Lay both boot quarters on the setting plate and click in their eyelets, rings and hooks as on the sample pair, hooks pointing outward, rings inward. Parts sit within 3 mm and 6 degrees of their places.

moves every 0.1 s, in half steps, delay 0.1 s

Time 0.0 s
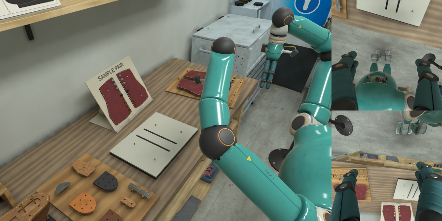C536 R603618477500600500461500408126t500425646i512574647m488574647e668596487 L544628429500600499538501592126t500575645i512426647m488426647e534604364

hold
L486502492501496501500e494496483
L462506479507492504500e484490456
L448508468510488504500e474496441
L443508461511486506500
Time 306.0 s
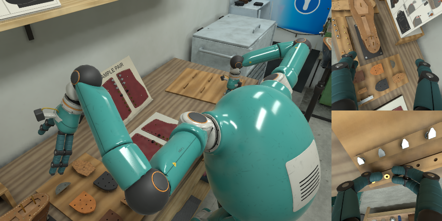C536 R592692545500600500569500573017t500483628i512517630m488517630e662611538 L421619372446582481444482581126t500575645i512426647m488426647e492606329

Ri500498500
Rt500500501i500499500m500500501
Rt500501500i500498500m500499500
Rt500500501i500500501
Rt500502499i500499499m500498499
Rt500500501i500500501m500500501
hold
Rt500499501i500500501m500501501
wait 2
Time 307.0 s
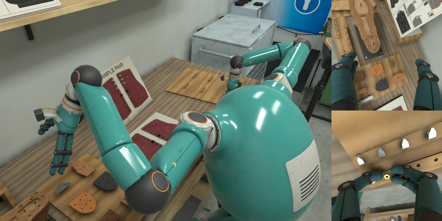C536 R592692545500600500569500573015t500484630i512516631m488516631e662611538 L421619372446582481444482580126t500575645i512426647m488426647e492606329

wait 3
Rt500505500i500494500m500494500
hold
Rt500505500
Rt500504500i500494500m500494500
Rt500503500i500494500m500494500
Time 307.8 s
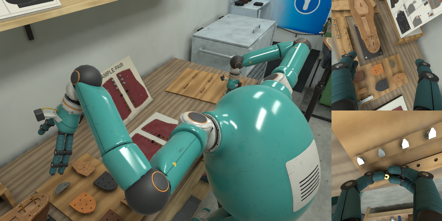C536 R592692545500600500569500573005t500488630i512510631m488511631e662611538 L421619372446582481444482580126t500575645i512426647m488426647e492606329

Rt500498499m500499499
R502498501t500501498i500500499m500498498
R500496500
R500492500t500504499i500500499m500498499
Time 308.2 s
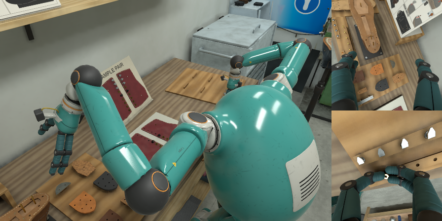C536 R592692545500600500569500573002t500488629i512506631m488509631e662611537 L421619372446582481444482581126t500575645i512426647m488426647e492606329

R500488500t500503499
R500486500
R500488500m500498500
R500490500
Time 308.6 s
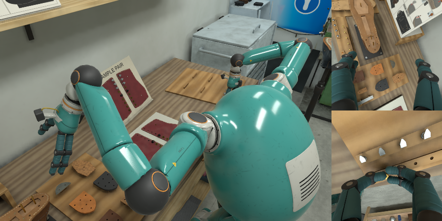C536 R592689545500600500569500573000t500490629i512506630m488508630e663610537 L421619372446582481444481580126t500575645i512426647m488426647e492606329

hold
R500498500m500498499
hold
hold
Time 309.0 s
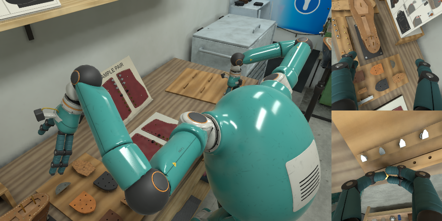C536 R592688545500600500569500573000t500490629i512506630m488508631e663610537 L421619372446582481444482580126t500575645i512426647m488426647e492606329

R500480500
R498462499
R487462494
R470470487500498500500
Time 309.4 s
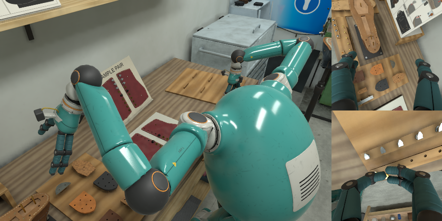C536 R591683545500600500569500573000t500490629i512506630m488508631e663609536 L421619372446582481444481580126t500575645i512426647m488426647e492606329

R444482478
R421490469500496500500
R405496460500496500500e404536560
R397498452500496500500
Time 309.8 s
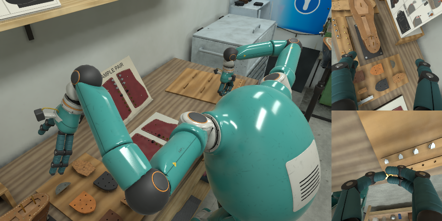C536 R578679539500600500567500574000t500490629i512506630m488508631e654613543 L421619372446582481444482580126t500575645i512426647m488426647e492606329

R396500441500496500500
R400502436500496500500
R403502431500494500500i500499500m500499500
R406500429e374516512
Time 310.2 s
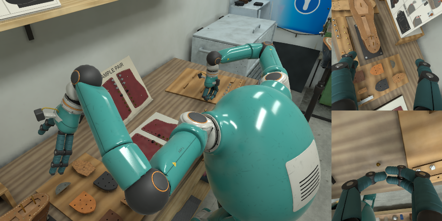C536 R555679527500600500565500576000t500491628i512506630m488506630e628621554 L421619372446582481444482580126t500575645i512426647m488426647e492606329

R406500427499496502500t500501500e372508497
R409500424499496502500
R410500422499496502500m500499500
R413502425500494500500
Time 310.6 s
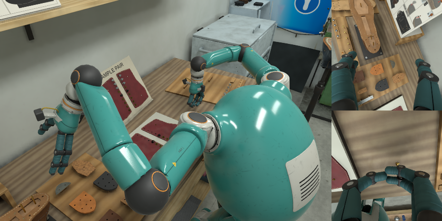C536 R535679510500600500562500578000t500492628i512505630m488505630e599624554 L421619372446582481444482580126t500575645i512426647m488426647e492606329

R411500425500494500500
R411502425499496502500i500499500
R409500424499496502500
R409498424499496502500t500501500
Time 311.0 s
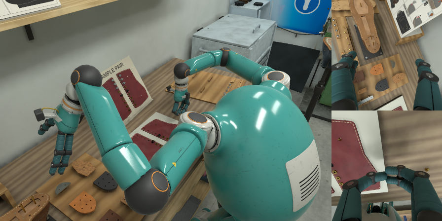C536 R515680494500600500559500581000t500492628i512504630m488505630e574626545 L421619372446582481444482580126t500575645i512426647m488426647e492606329

R409500424499496502500
R411504425499494502500
R423508434m500499500
R438514447499496502500
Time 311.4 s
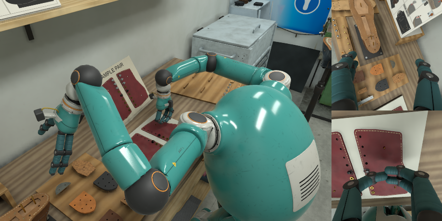C536 R496680478500600500556500583000t500493628i512504630m488505630e554626529 L421619372446582481444482580126t500575645i512426647m488426647e492606329

R458522465
R474528480
R488528492i500499500
R496522499
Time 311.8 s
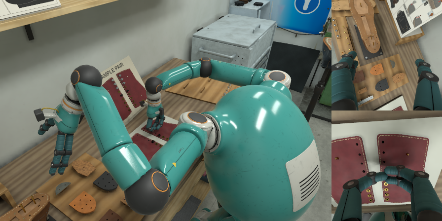C536 R488685471500600500555500583000t500493628i512504630m488504630e546628518 L421619372446582481444482581126t500575645i512426647m488426647e492606329

R500512500
R501506498t500501500
hold
R500502500
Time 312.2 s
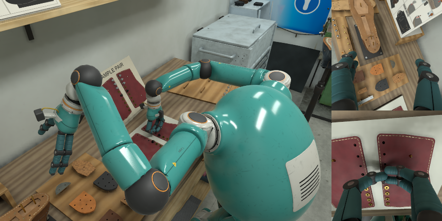C536 R488688471500600499555501583000t500493628i512504630m488504630e546630518 L421619372446582481444481580126t500575645i512426647m488426647e492606329

hold
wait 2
R500482500
R501464502
R512462508t500497500i500503500m500503500
